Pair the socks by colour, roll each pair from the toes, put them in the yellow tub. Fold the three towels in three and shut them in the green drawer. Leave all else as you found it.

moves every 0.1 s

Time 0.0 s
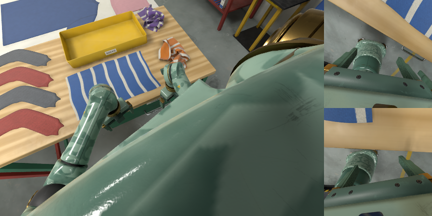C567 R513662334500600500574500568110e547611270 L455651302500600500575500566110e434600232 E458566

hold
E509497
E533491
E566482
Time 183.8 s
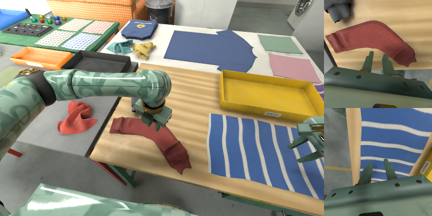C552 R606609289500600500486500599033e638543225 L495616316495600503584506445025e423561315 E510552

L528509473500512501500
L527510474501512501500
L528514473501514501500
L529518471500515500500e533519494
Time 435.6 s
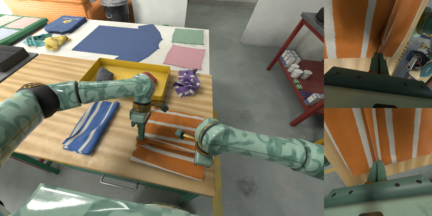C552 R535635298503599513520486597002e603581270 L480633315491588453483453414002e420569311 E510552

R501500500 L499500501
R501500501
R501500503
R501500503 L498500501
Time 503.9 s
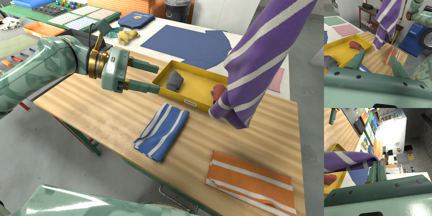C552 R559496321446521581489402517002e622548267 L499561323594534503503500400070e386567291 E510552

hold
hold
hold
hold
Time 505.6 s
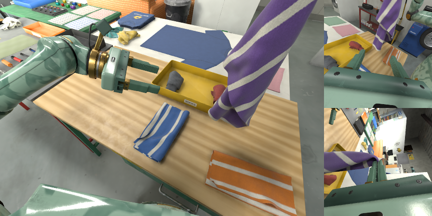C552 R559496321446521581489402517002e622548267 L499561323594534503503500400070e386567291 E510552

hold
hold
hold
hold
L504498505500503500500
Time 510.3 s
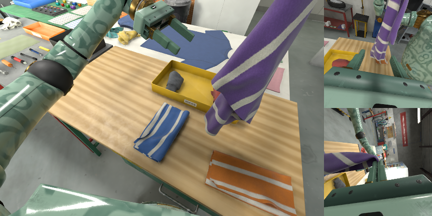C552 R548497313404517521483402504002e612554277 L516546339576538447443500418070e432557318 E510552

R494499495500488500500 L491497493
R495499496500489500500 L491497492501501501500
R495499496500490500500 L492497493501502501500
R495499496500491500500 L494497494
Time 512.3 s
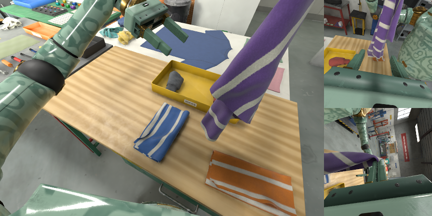C552 R545496311402517499483401500002e608552281 L512545335574540446441500419070e427556318 E510552

hold
hold
hold
hold
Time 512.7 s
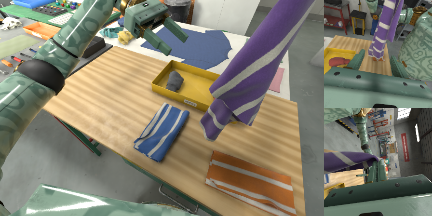C552 R545496311402517499483401500002e608552281 L512545335574540446441500419070e427556318 E510552

hold
hold
hold
hold
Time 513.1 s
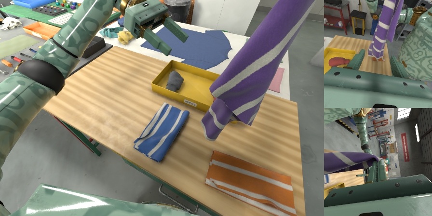C552 R545496311402517499483401500002e608552281 L512545335574540446441500419070e427556318 E510552

hold
hold
hold
hold
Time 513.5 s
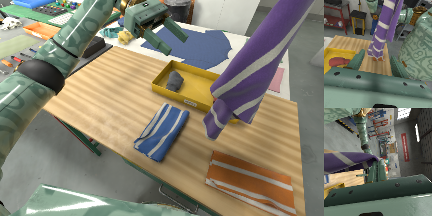C552 R545496311402517499483401500002e608552281 L512545335574540446441500419070e427556318 E510552

hold
hold
hold
hold
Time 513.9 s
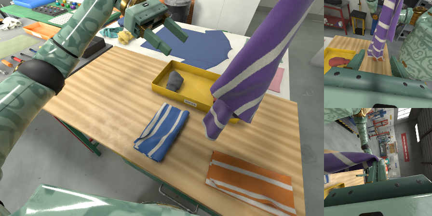C552 R545496311402517499483401500002e608552281 L512545335574540446441500419070e427556318 E510552

hold
hold
hold
hold
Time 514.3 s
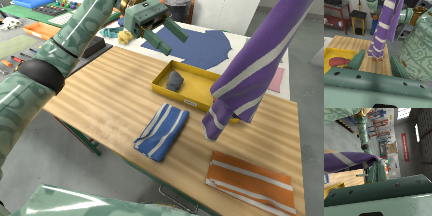C552 R545496311402517499483401500002e608552281 L512545335574540446441500419070e427556318 E510552

hold
hold
hold
hold
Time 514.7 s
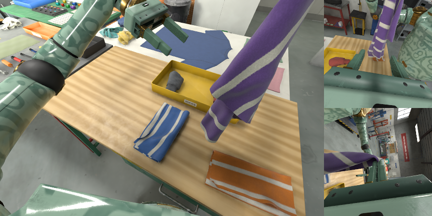C552 R545496311402517499483401500002e608552281 L512545335574540446441500419070e427556318 E510552

hold
hold
hold
hold
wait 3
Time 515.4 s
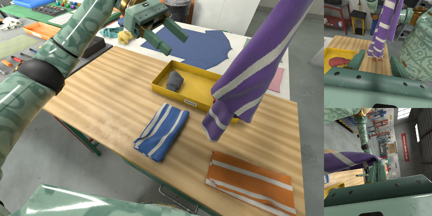C552 R545496311402517499483401500002e608552281 L512545335574540446441500419070e427556318 E510552

hold
hold
hold
hold
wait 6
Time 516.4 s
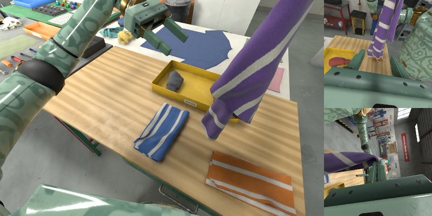C552 R545496311402517499483401500002e608552281 L512545335574540446441500419070e427556318 E510552

hold
hold
hold
hold
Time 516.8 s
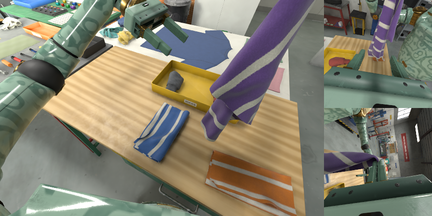C552 R545496311402517499483401500002e608552281 L512545335574540446441500419070e427556318 E510552

hold
hold
R499499499503499500500
R499499499507498499500
R500500499509498499500
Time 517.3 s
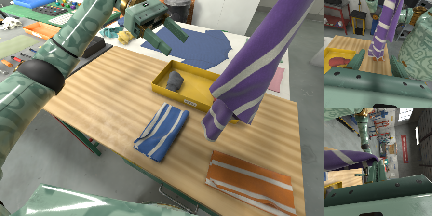C552 R545496311402518498482402493002e607552282 L512545335574540446441500419070e427556318 E510552

R500500499510499499500
R500500499511499498500
R500500499512498498500
R499499499512498498500e492499506
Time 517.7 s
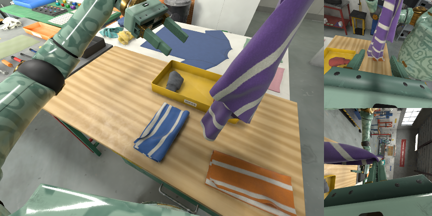C552 R545497311402521499480405476002e605551283 L512545335574540446441500419070e427556318 E510552

R499499499513498498500
R500500499514498498500
R500500499514497498500
R500499499514497498500
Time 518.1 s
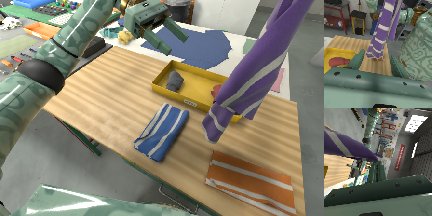C552 R545497311403524500478413456002e603551285 L512545335574540446441500419070e427556318 E510552

R500499499514498498500
R499499499514498498500
R499499499514498498500
R500500500513498498500
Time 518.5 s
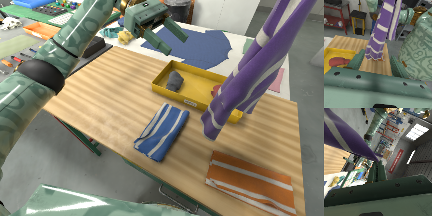C552 R545496311404527503477426437002e601550287 L512545335574540446441500419070e427556318 E510552

R500500500513498498500
R500500499513497498500
R500499499513497498500
R500499499513497497500
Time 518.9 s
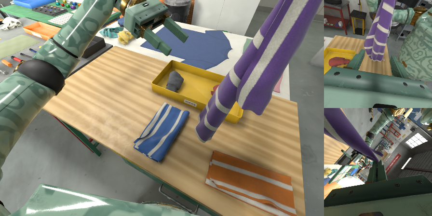C552 R545496311405529504478441423002e599550288 L512545335574540446441500419070e427556318 E510552

R500500499513496497500
R499500499514496497500
R499499499514496497500
R500499499514496497500
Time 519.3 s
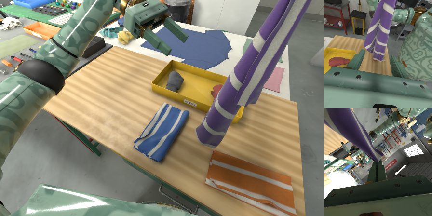C552 R545496311406533505481459411002e597548289 L512545335574540446441500419070e427556318 E510552

R500500500513497497500e503496499
R500500499512497497500
R500499499511497497500
R499499499510497498500e503497499
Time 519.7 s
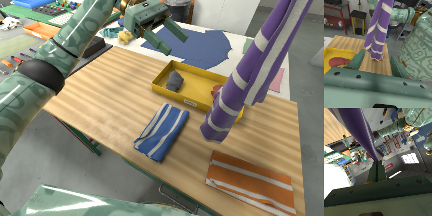C552 R545496311407536507484477404002e598546289 L512545335574540446441500419070e427556318 E510552

R499499499509498498500
R501499499507499499500
R501499500505499499500
R500500500
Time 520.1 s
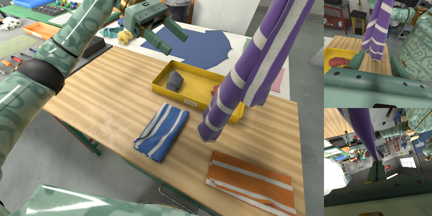C552 R545496311408538508486487402002e598545289 L512544335574540446441500419070e427556318 E510552

R499500499
hold
hold
hold
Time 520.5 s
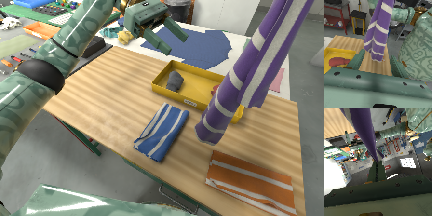C552 R545496311408538508486487402002e598545289 L512544335574540446441500419070e427556318 E510552

hold
hold
hold
hold
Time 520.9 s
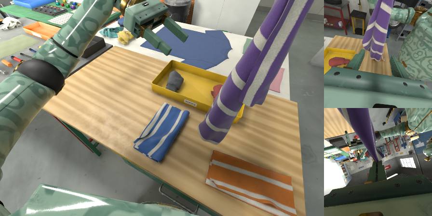C552 R545496311408538508486487402002e598545289 L512544335574540446441500419070e427556318 E510552

hold
hold
hold
hold
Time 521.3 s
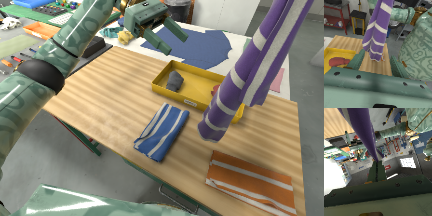C552 R545496311408538508486487402002e598545289 L512544335574540446441500419070e427556318 E510552

hold
hold
hold
hold
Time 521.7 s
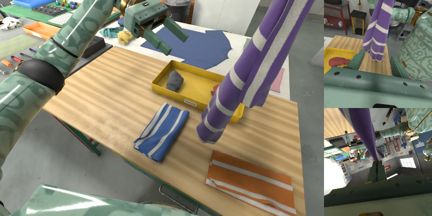C552 R545496311408538508486487402002e598545289 L512544335574540446441500419070e427556318 E510552

hold
hold
hold
hold
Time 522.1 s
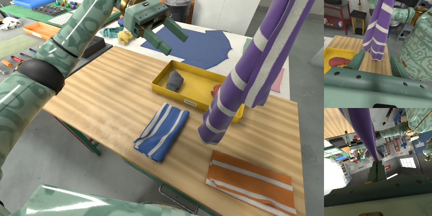C552 R545496311408538508486487402002e598545289 L512544335574540446441500419070e427556318 E510552

hold
hold
hold
hold
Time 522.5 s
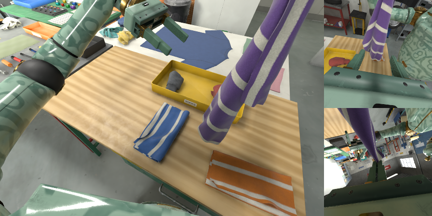C552 R545496311408538508486487402002e598545289 L512544335574540446441500419070e427556318 E510552

hold
hold
hold
hold
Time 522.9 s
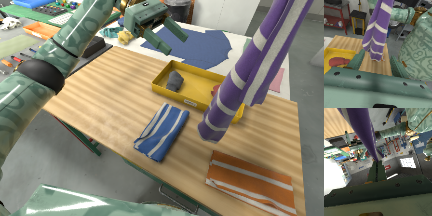C552 R545496311408538508486487402002e598545289 L512544335574540446441500419070e427556318 E510552

hold
hold
hold
hold
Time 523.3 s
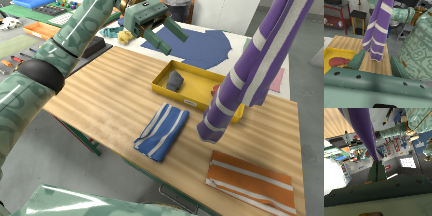C552 R545496311408538508486487402002e598545289 L512544335574540446441500419070e427556318 E510552

hold
hold
hold
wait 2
L500500493500497499460
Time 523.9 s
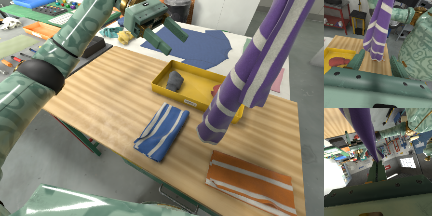C552 R545496311408538508486487402002e598545289 L512544335574540446441500419070e427556318 E510552

L501501487500494498500
L501502483499491498500
L501501480498490497500
L502502478498489496500
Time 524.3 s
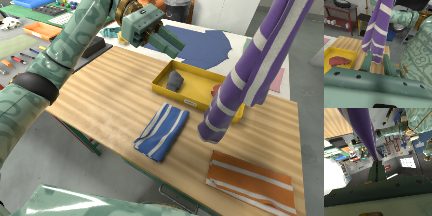C552 R545496311408538508486487402002e598545289 L512545328581537455452500412030e420563314 E510552

L503502477498489496500
L504501478498489497500
L505501479499489497500
L507502479499489497500
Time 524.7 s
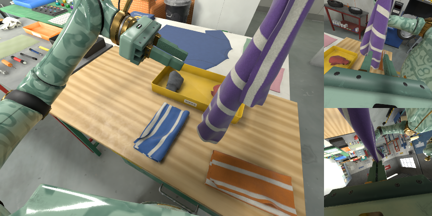C552 R545496311408538508486487402002e598545289 L514546318590532470468500405030e413571308 E510552

L508502480499489497500
L509502480500489498500
L511502479500488498500
L512502478500488498500
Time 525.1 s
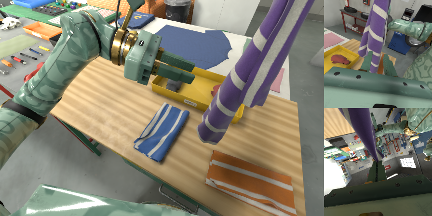C552 R545496311408538508486487402002e598545289 L518547309595529487486500401030e410575304 E510552

L511502479500489498500
L511501481500490497500
L510501484500491498500
L508501488500493499500
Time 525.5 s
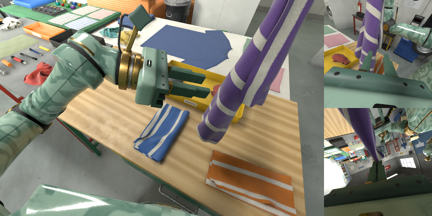C552 R545496311408538508486487402002e598545289 L523548301597525502502500400030e413578303 E510552

L506500492500495499500
L504499496500497499500
L501500498
hold
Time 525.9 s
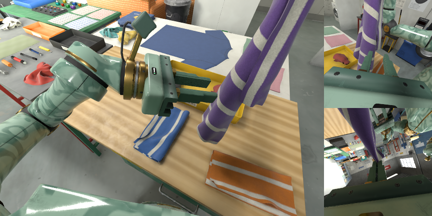C552 R545496311408538508486487402002e598545289 L525548299597524507507500400030e416580304 E510552

hold
hold
hold
L502504498500502498510
L503508496500504496500
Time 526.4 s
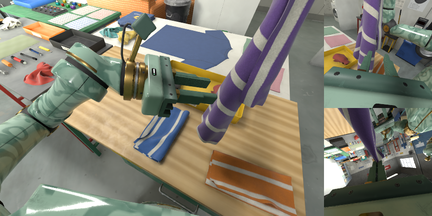C552 R545496311408538508486487402002e598545289 L525549299597523505505500400040e416582302 E510552

L504511495500505495500
L506513495500505494500
L507513494500505493500e501521479
L507514494500506493500e501519480
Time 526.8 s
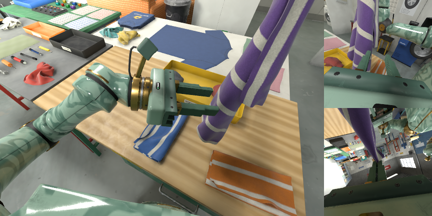C552 R545496311408538508486487402002e598546289 L528554296599514498498500400040e415590295 E510552

L507513493500506494500
L508512494500504495500
L509509494500503496500
L509507494500502498500
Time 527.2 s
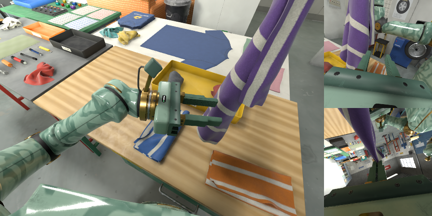C552 R545496311408538508486487402002e598546289 L531560294599506490490500400040e416595289 E510552

L510505495500501499500
L511504495
L513503496
L515502497
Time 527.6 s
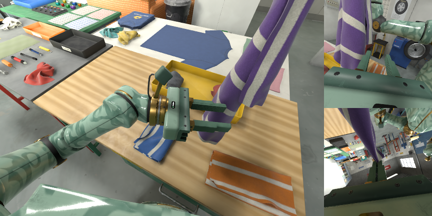C552 R545496311408538508486487402002e598546289 L536561292599505490490500401040e421598288 E510552

L515502498
L515501499
L514501500
L511501501
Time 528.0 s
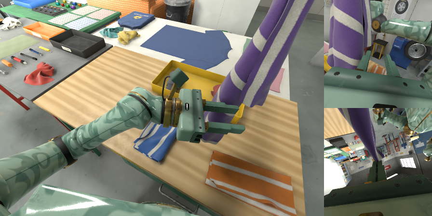C552 R545496311408538508486487402002e598546289 L543562291599505489489500401040e429599289 E510552

L508501503
L505500505
L504499507
L504499508
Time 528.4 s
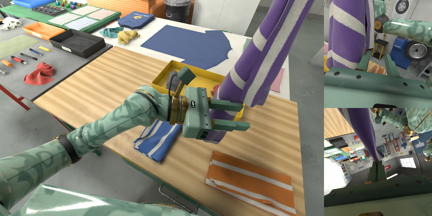C552 R545496311408538508486487402002e598546289 L546563294599505489489500401040e431599291 E510552

L503500508
L503500507
L502499506e503499502
L501500505e502499501
